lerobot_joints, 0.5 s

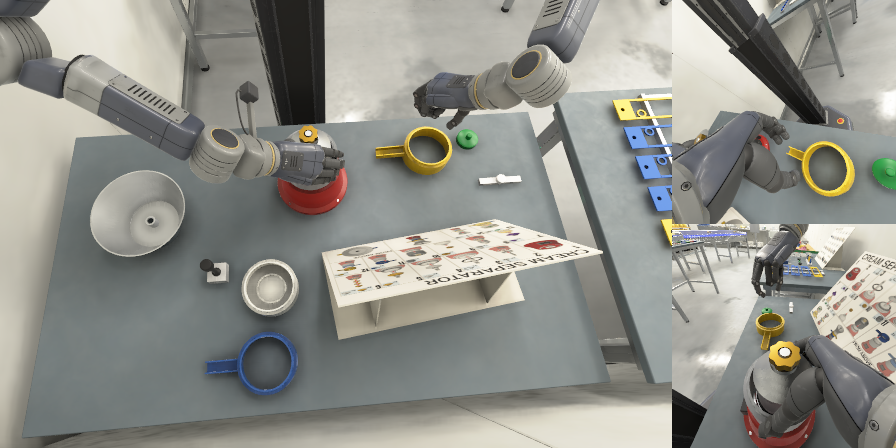R joints 69 55 -126 95 102 -42 -36, 283 -74 141, -46 28 -84, 51 86 1, 96, tips 15 -20 119, 21 106 124, 4 106 125, -12 102 122, -28 100 105. L joints 57 67 -113 92 100 -83 -114, 303 198 173, -1 0 -100, 86 50 -1, 50, tips 15 -15 125, 23 -79 126, 7 -79 125, -10 -40 66, -22 -39 60. Torso joints 744. Base. Camera 655 -171 791, -30 13 -94, 34 94 2
{"right_j1.pos": 69.2, "right_j2.pos": 54.9, "right_j3.pos": -126.0, "right_j4.pos": 95.2, "right_j5.pos": 102.0, "right_j6.pos": -41.9, "right_j7.pos": -36.0, "right_grip.pos": 100, "right_thumb_x.pos": 15.2, "right_thumb_y.pos": -19.8, "right_thumb_z.pos": 119.3, "right_index_x.pos": 21.1, "right_index_y.pos": 106.3, "right_index_z.pos": 124.0, "right_middle_x.pos": 4.2, "right_middle_y.pos": 105.7, "right_middle_z.pos": 124.8, "right_ring_x.pos": -12.5, "right_ring_y.pos": 102.0, "right_ring_z.pos": 122.4, "right_little_x.pos": -27.7, "right_little_y.pos": 100.0, "right_little_z.pos": 104.6, "left_j1.pos": 57.0, "left_j2.pos": 66.9, "left_j3.pos": -112.6, "left_j4.pos": 92.0, "left_j5.pos": 100.3, "left_j6.pos": -83.3, "left_j7.pos": -114.0, "left_grip.pos": 52, "left_thumb_x.pos": 15.1, "left_thumb_y.pos": -14.6, "left_thumb_z.pos": 124.7, "left_index_x.pos": 23.5, "left_index_y.pos": -79.3, "left_index_z.pos": 125.6, "left_middle_x.pos": 6.7, "left_middle_y.pos": -79.2, "left_middle_z.pos": 125.4, "left_ring_x.pos": -9.9, "left_ring_y.pos": -40.0, "left_ring_z.pos": 65.8, "left_little_x.pos": -21.7, "left_little_y.pos": -38.6, "left_little_z.pos": 59.5, "t1.pos": 744.3, "forward.pos": 0.0, "left.pos": 0.0, "turn_left.pos": 0.0}

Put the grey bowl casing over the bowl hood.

{"right_j1.pos": 69.2, "right_j2.pos": 54.8, "right_j3.pos": -125.7, "right_j4.pos": 94.7, "right_j5.pos": 102.1, "right_j6.pos": -42.2, "right_j7.pos": -36.4, "right_grip.pos": 100, "right_thumb_x.pos": 15.3, "right_thumb_y.pos": -22.3, "right_thumb_z.pos": 117.8, "right_index_x.pos": 21.3, "right_index_y.pos": 109.0, "right_index_z.pos": 123.1, "right_middle_x.pos": 4.1, "right_middle_y.pos": 108.1, "right_middle_z.pos": 124.2, "right_ring_x.pos": -12.5, "right_ring_y.pos": 104.4, "right_ring_z.pos": 122.5, "right_little_x.pos": -27.7, "right_little_y.pos": 101.0, "right_little_z.pos": 104.6, "left_j1.pos": 57.0, "left_j2.pos": 66.9, "left_j3.pos": -112.6, "left_j4.pos": 92.1, "left_j5.pos": 100.3, "left_j6.pos": -83.3, "left_j7.pos": -114.0, "left_grip.pos": 52, "left_thumb_x.pos": 15.3, "left_thumb_y.pos": -14.8, "left_thumb_z.pos": 124.7, "left_index_x.pos": 23.5, "left_index_y.pos": -79.5, "left_index_z.pos": 125.7, "left_middle_x.pos": 6.7, "left_middle_y.pos": -79.3, "left_middle_z.pos": 125.3, "left_ring_x.pos": -9.9, "left_ring_y.pos": -40.1, "left_ring_z.pos": 65.5, "left_little_x.pos": -21.4, "left_little_y.pos": -38.6, "left_little_z.pos": 59.5, "t1.pos": 744.2, "forward.pos": 0.1, "left.pos": -0.1, "turn_left.pos": 0.0}
